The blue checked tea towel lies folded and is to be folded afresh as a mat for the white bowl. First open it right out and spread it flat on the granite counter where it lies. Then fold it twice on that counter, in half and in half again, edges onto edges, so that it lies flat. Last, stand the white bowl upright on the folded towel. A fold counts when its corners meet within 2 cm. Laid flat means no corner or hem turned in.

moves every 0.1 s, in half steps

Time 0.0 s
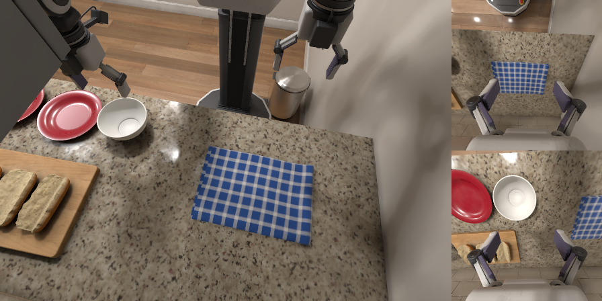C563 R430602341500600500598500479096e443511411 L541585340500600500598500479096e555493410

R500498502500500500496 L500498502500500500492
R503500503500508498500 L489512494
R507504505499522494491 L472532483500500500484
R511506504498532492500 L457550472
R511506502500536490496 L450556468500500500492
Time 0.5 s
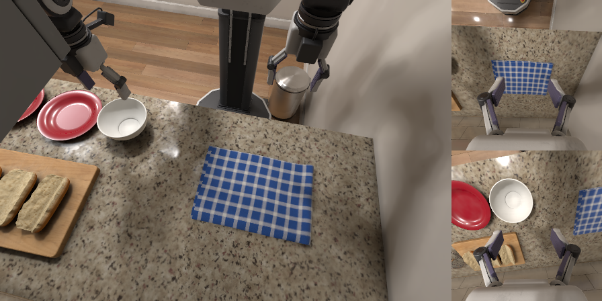C563 R432603342503600499594496465084e443511411 L535591337500600501598500479077e551497405

R513506503500536490500 L451556470
R513506505500536490496 L453554473498500500493
R514504507500536490500 L456554475
R513504505501536487496 L458554474498500502494
R513506503502536489500 L458554476498500502500
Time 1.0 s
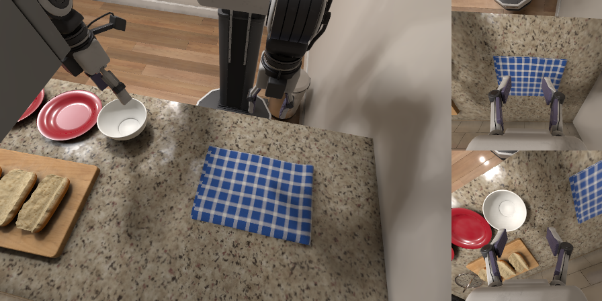C563 R435605342512599497579489439074e442511411 L524604330500600501598500479059e541507396

R513508503504536489496 L458552476498500502494
R513506503504536489500 L459552478
R513506505504536489496 L459552480498500500495
R511506506504536489500 L459552482
R511506506504536489495 L462550484498500500496
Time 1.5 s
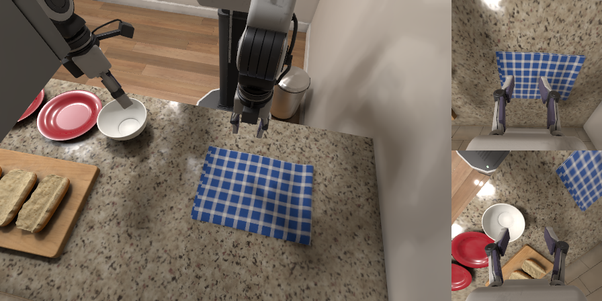C563 R437607342519598496556486418063e441511411 L514617324501600500598499479045e534519389

R511506506506536489500 L462550486
R513506505506536489496 L463550488498500502496
R513506503506534489500 L465550489
R513506503506534489496 L465548491500500502497
R513508503508534488500 L465546491500500500500
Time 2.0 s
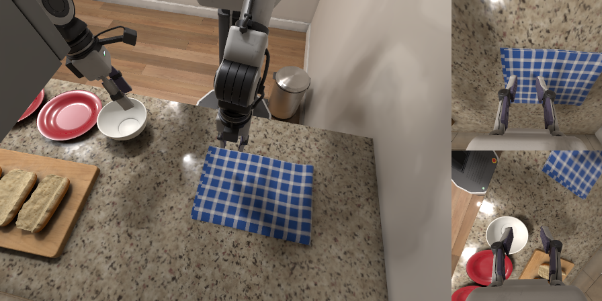C563 R440609343527596494529486405053e439512411 L505629321500600501598500479036e529530384

R513508505508536488496 L465546491498500500497
R511508506510534488500 L468544493498500498500
R513506505510534488496 L468544495498500498497
R513508505510534488500 L469542496497500497500
R513508503510534488496 L471542498497500497500
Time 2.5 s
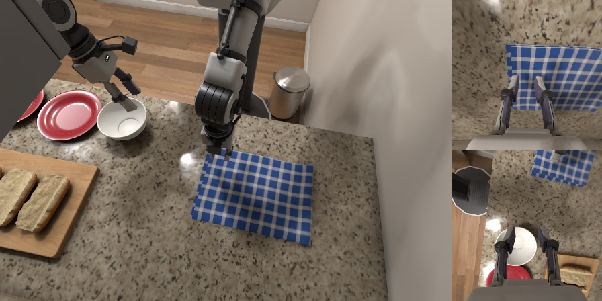C563 R443611343534594493500493400042e438513410 L497640319503600500598497479030e524542380

R513508503510534488500 L471542498497500495500
R513508503512534487500 L471540500499500494500
R509506504508526490500 L480530500
L490514502498500498497
R503500503502504498500 L498502502498500500497
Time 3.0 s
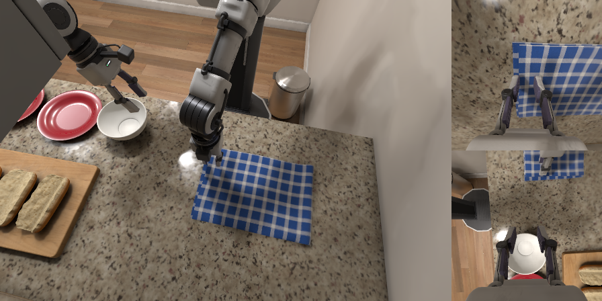C563 R444613343540591491479500402040e436514410 L492647318506600499598494479027e520552379

hold
hold
hold
R502498502
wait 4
R505496503 L505496503
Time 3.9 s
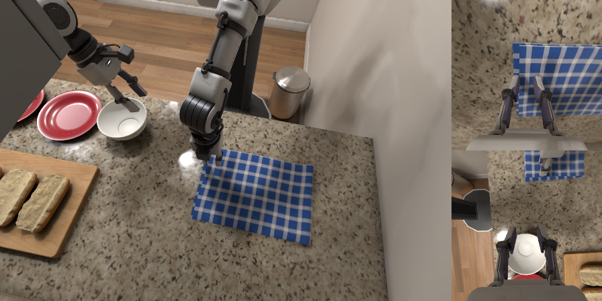C563 R444613344540591492479500402040e436514410 L492647318506600499598494479027e520551379

L505496505
R505496505
hold
hold
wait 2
L501502504
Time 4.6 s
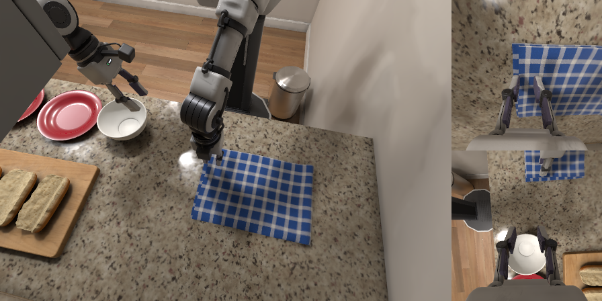C563 R445612344540591492479500402040e436514410 L492647318506600499598494479027e520551379

L501508504
L501510504
L501512504
L501512504
L499512506
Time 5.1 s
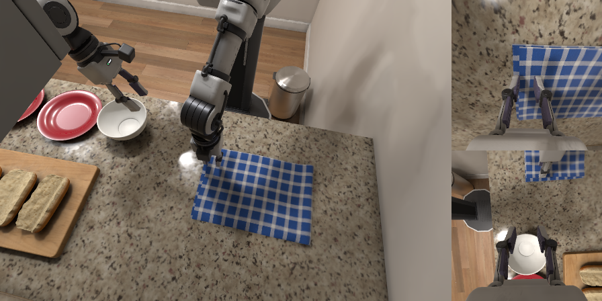C563 R445612344540591492479500402040e436514410 L492650319506600499598494479027e520553379

L499510504
L499510504
L501510504
L501512506
L501512506
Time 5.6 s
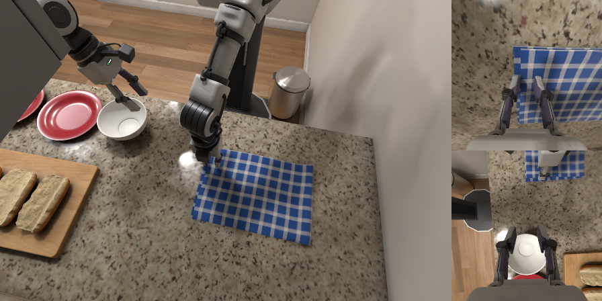C563 R445612344540591492479500402040e436514410 L491653319506600499598494480027e520555379

L501510504
L501506504
hold
L503502503
L503498503
hold
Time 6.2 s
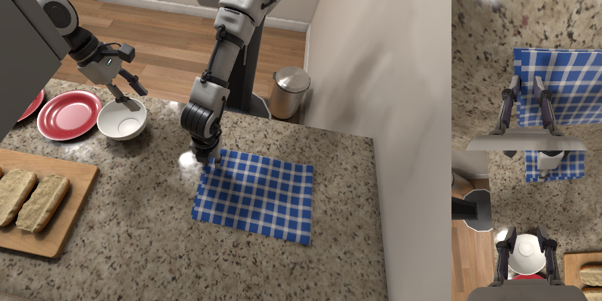C563 R445612344540591492479500402040e436514410 L491654319506600499598494480027e519556378

hold
hold
L502498502
hold
hold
L503502503
hold
L503502503
hold
L502502502
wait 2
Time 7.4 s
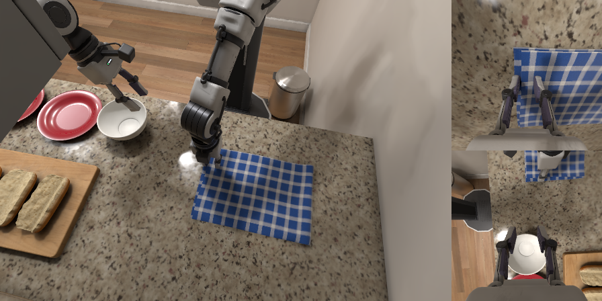C563 R445612344540591492479500402040e436514410 L491654319506600499598494479027e520556378

hold
L503504503500500500473
hold
hold
L502504502
hold
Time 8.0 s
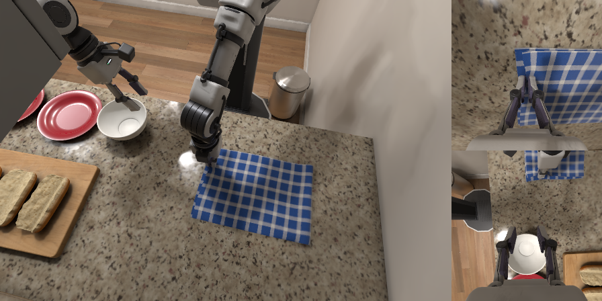C563 R445612344540591492479500402040e436514410 L491654319506600499598494479005e520556378

hold
hold
hold
L513492501
L522474499
L528458498
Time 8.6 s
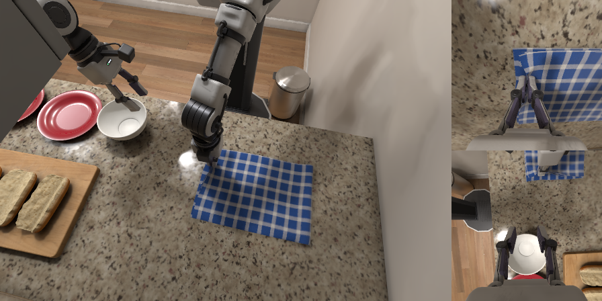C563 R445612344540591492479500402040e436514410 L493652319506600499598494479002e520553378

L528454498
L518464500
L511482502
hold
hold
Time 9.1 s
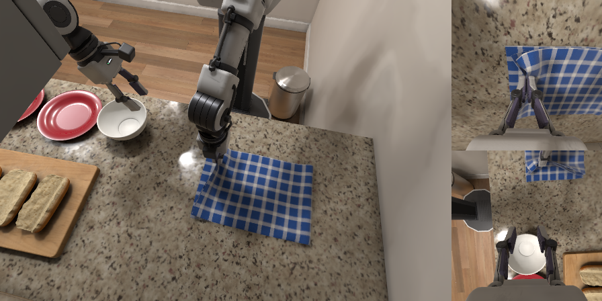C563 R445612344540591492479500402040e436514410 L496646318506600499598494479002e522548379

hold
hold
hold
hold
hold
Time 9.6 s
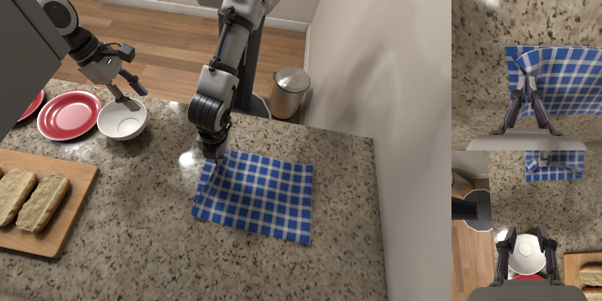C563 R445612344540591492479500402040e436514410 L496646318506600499598494479002e522548379

hold
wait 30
R519500494499500496497 L526466497501500504500
R538504486498500492496 L551438491502502508500
R555508478498500490500 L569416487500502510500
R564512476498500490500 L573420488502500508500
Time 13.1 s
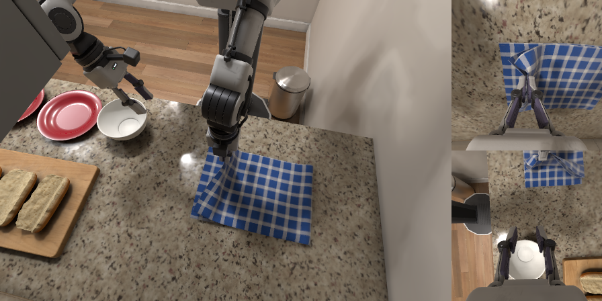C563 R450613341543590491479501402036e439516408 L503637317502600499598498479002e527539379

R570520473496500489500 L573422488
R573532470495500487496 L573424487502500502500
R578546465495500487500 L573426487
R585556466495500487500 L573428487
R587560467496502489500 L569436489
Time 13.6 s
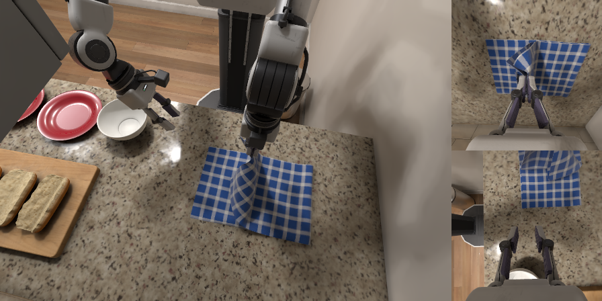C563 R468622333551585490480500402032e450525400 L520619313499600500598501479002e540526380

R588560471496502489500 L567442490
R585560476496502491500 L563448491
R583560478496500493500 L557452490
R581560479494500493500 L555456490
R581560479 L551460491
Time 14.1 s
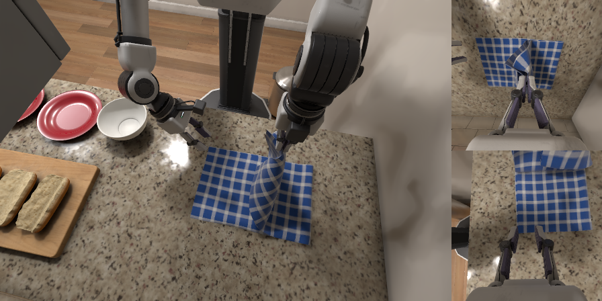C563 R488636327557581488479500402032e461540393 L535607310499600500598501479002e551520381

R582562481497502495500 L550466493
R576560484497502497500 L544470495
R551540491 L528482498
R522516497 L510490500
R500500502
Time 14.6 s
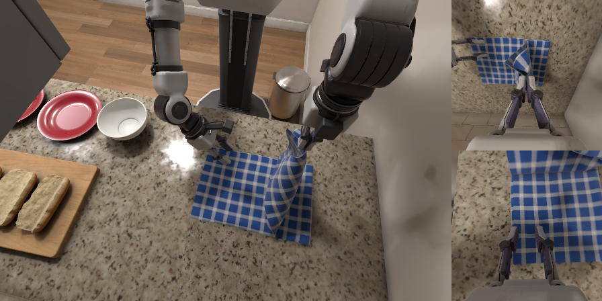C563 R503648323558580486479499402032e468552391 L544602308499600500598501479002e558517381

hold
hold
hold
hold
R497498503 L498500502
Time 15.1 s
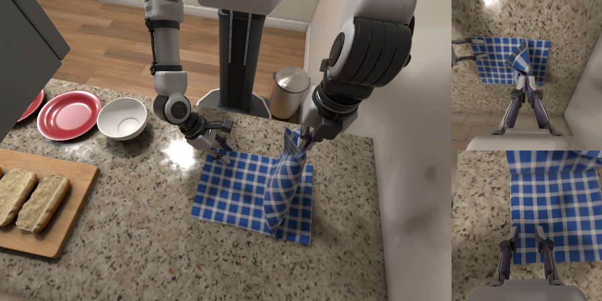C563 R502648323558580486478498402032e468552391 L543602308500600500598500479002e558518381

hold
hold
hold
L497498505
hold
R499498504
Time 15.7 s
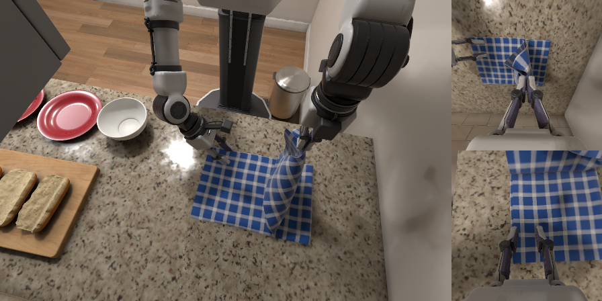C563 R502648323558580486478498402032e468552391 L543602308500600500598500479002e558518381

hold
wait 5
R499502504
R499508504
R499512504
R498512502
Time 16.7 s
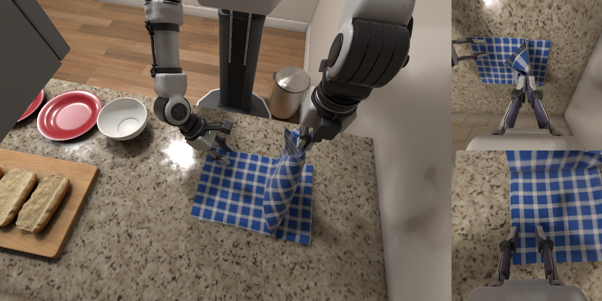C563 R502650323558580486478499402032e468553390 L543602308500600500598500479002e558518381

R498510502
R498510502
R499510504
R499510504
R499508504
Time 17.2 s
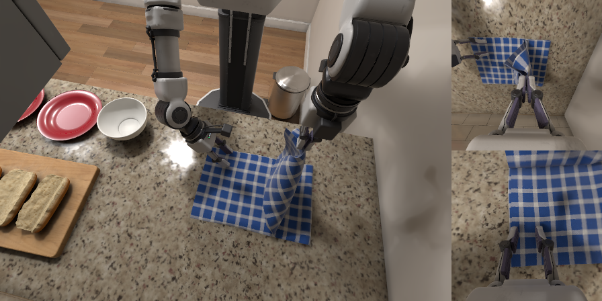C563 R502653323558580486479499402032e467555390 L543602308500600500598500479002e558518381

R499506504
hold
R499500504
R499500504
R499502504
R498502502
R498504502
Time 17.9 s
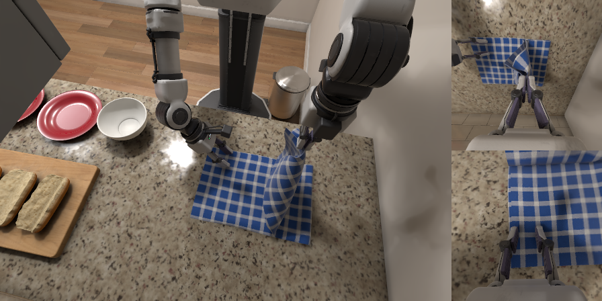C563 R502654323558580486478498402032e467556389 L543602308500600500598500479002e558518381

R499506504
R498498502
hold
R498498502
hold
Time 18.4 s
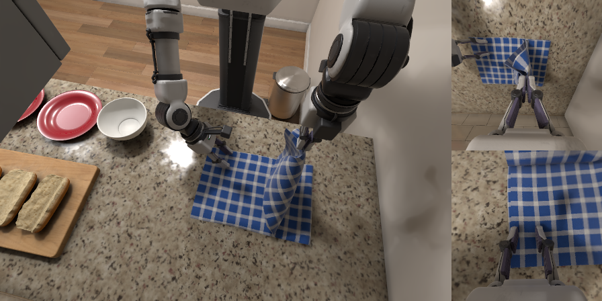C563 R502654323559580486478499402033e467557389 L543602308500600500598500479002e558518381

hold
hold
R499502504498500500500
R495506505 L499496504
R485506515498500502500 L499488513
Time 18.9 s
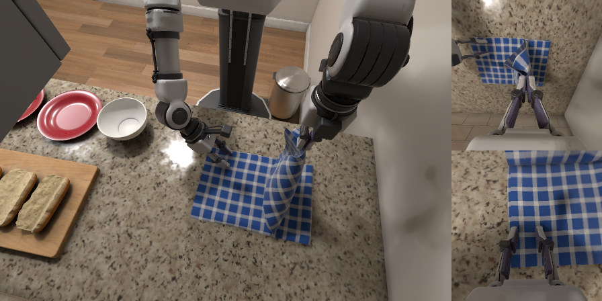C563 R501654323558580485478498402032e467556389 L543602308500600500598500479002e558518381

R473506528499500504500 L499478525
R456506550502500508500 L498464539
R441506568503500512500 L499454553
R434504575503498514500 L500452559
R434504575503498514500 L502458559
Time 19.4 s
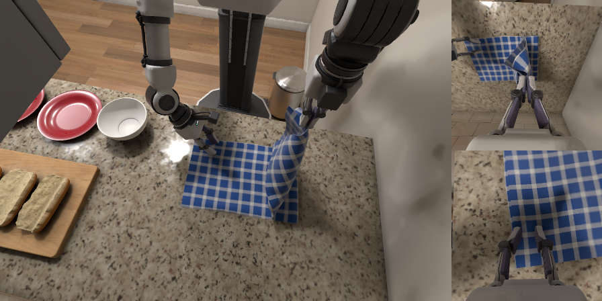C563 R490654335553584486479497402031e465547391 L544594318500600499598500479002e558508389

R439504568504500511497 L501468555
R442504565504500511496 L502476549
R444504563505500513490 L502480549502500498500
R444504565505498513504 L502482549501500496500
R444504565505498513509 L503482551
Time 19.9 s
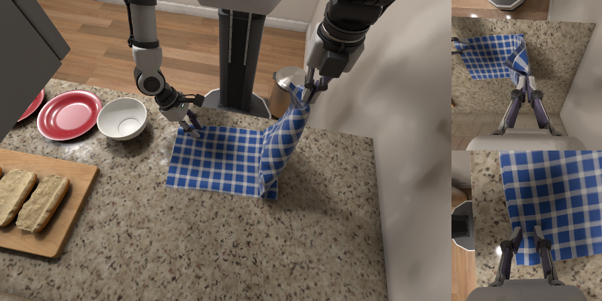C563 R477654349545588488479497402032e461538394 L545589330501600499598499479002e559500399

R446506565505500513500 L502484549499500496500
R446504563505500513497 L502486549499500496500
R444504565505500513500 L502490549501500494500
R444504565505500513500 L504492548501500494500
R448504562505500513500 L503494544501500494500
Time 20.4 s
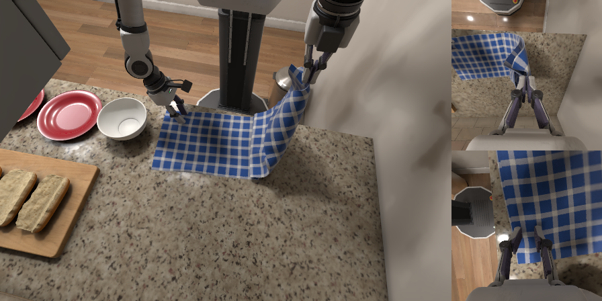C563 R464654363536593490479498402029e454531397 L546586341505600499598495479002e557494409

R466504544 L503496532499500496500
hold
R497504507
hold
R501504504500500502500
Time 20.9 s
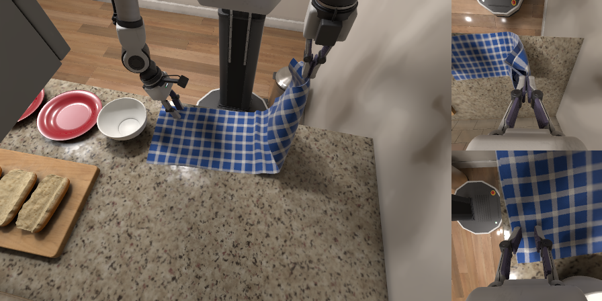C563 R461654367534594491479498402029e452529398 L546586343506600499598494479002e556492412

hold
hold
hold
hold
hold
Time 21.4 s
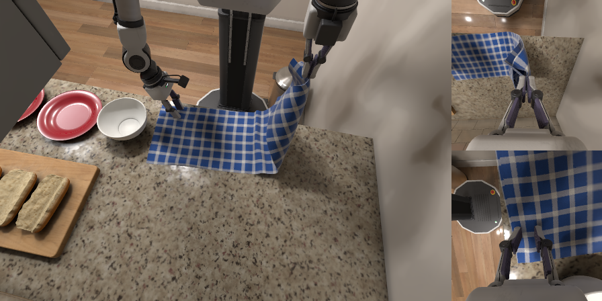C563 R461654367533594491479498402029e453529398 L546586343506600498598494479002e556492412

hold
hold
hold
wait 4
R502504510500508500500 L532510489499500496500
R504504518500518500500 L566522476499500494500
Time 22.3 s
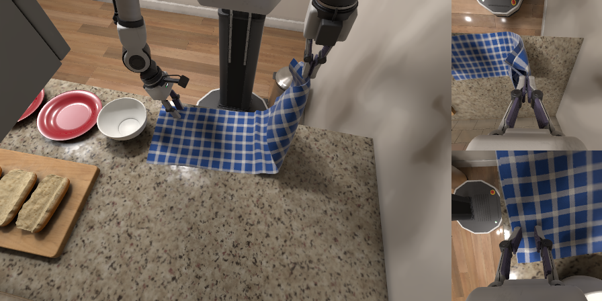C563 R461654367533594491478498402029e453529398 L547586343507600498598493479002e557492411

R506504519500520500500 L591534468498500492500
R510504516502516500500 L592542470498500490500
L587548477497500488500
L580554483497500488500
R499504506 L577562488495500487500
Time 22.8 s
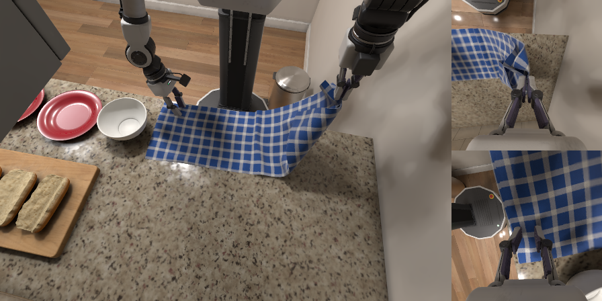C563 R462654370531594487468498405029e455528399 L568597336512599498597488479002e575497401

L573570488495500487500
L569574489496500489500
L564578493497500488500
L558584496497500488500
L553588497497500488500
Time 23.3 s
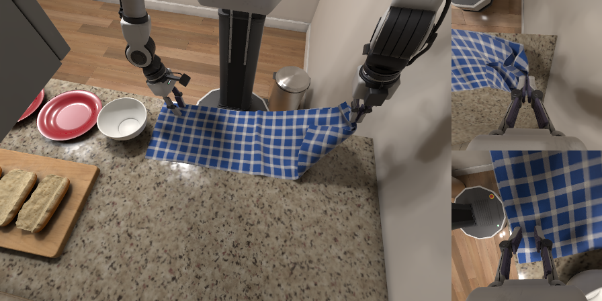C563 R462654370532594487468498405029e455528399 L584615333520598496596479480002e588507391

L547590498
L543590499498500492500
L535584501
L527576500497502495500
L521568502
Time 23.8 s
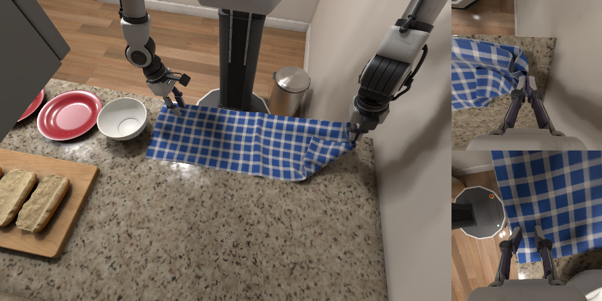C563 R462654370532594487468498405029e455528399 L594636332525597495595475480002e594520381

L516562501497500497500
L513558501
L509550502
L505530503
hold
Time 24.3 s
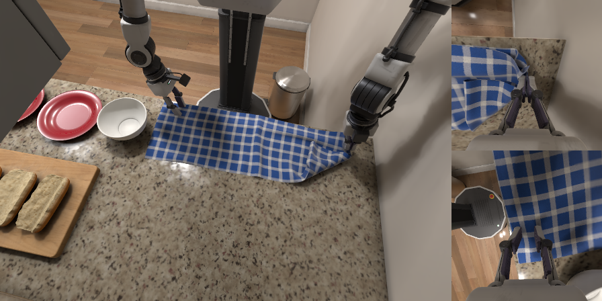C563 R462654370532594488468498405029e455528399 L597649332526596494594473480002e595529375

hold
L498498502
hold
hold
hold
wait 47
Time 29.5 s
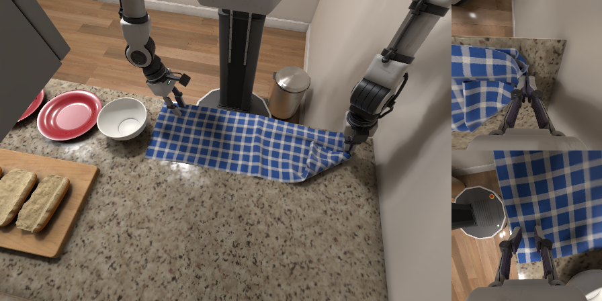C563 R462654370532594487468498405029e455528399 L597649332526596494594473480002e595529375

L498498502500500498532
hold
hold
hold
hold
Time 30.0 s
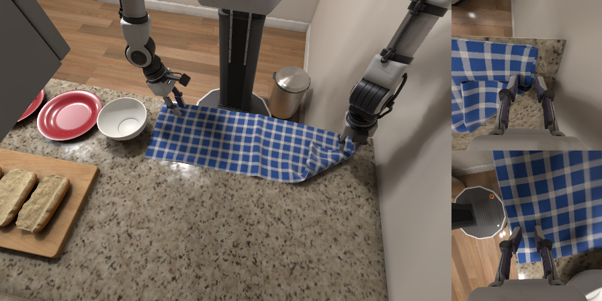C563 R462654370532594488468498405029e455528399 L597649332527596494594473480034e594529375

R501494504 L499484504
R501478504 L498464502
R499468504 L499454504500498500500
R497466505500500500503 L499458506498494500500
R495472505498494500500 L497464507494486499500
